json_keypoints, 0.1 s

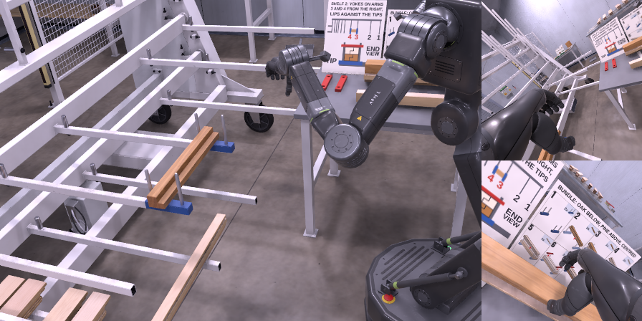R 524 -534 169, 0 0 -100, 51 -86 0, 70, tips 15 4 124, 23 89 125, 6 89 125, -9 40 66, -21 39 59. L 433 313 350, 31 -14 -94, -84 42 -34, 60, tips 15 -9 124, 21 -84 125, 4 -84 125, -12 -85 122, -27 -87 109. Base. Camera -728 1330 1076, 69 -48 -54, -62 -77 -10
{"right": {"points": [524.0, -533.7, 289.5, 501.4, -495.4, 169.4, 546.9, -572.5, 169.6], "thumb": [15.4, 4.4, 124.1], "index": [23.4, 88.9, 125.0], "middle": [6.1, 89.1, 125.0], "ring": [-9.5, 39.7, 65.8], "little": [-21.5, 39.1, 59.5]}, "left": {"points": [395.5, 329.2, 462.3, 399.6, 329.2, 335.9, 466.7, 296.1, 363.2], "thumb": [15.1, -9.4, 124.3], "index": [20.7, -83.9, 125.5], "middle": [4.1, -84.0, 125.0], "ring": [-12.4, -84.7, 121.7], "little": [-27.3, -87.0, 109.4]}, "base": [0.0, 0.0, 0.000]}

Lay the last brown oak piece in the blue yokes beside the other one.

{"right": {"points": [523.5, -534.6, 282.2, 500.9, -496.1, 162.1, 546.5, -573.5, 162.4], "thumb": [15.4, 4.3, 124.1], "index": [23.3, 89.1, 125.0], "middle": [6.6, 89.8, 125.0], "ring": [-9.5, 39.7, 65.9], "little": [-20.9, 39.4, 58.7]}, "left": {"points": [395.7, 329.1, 462.2, 399.8, 329.2, 335.9, 466.9, 296.1, 363.1]}, "base": [0.0, 0.1, 0.000]}
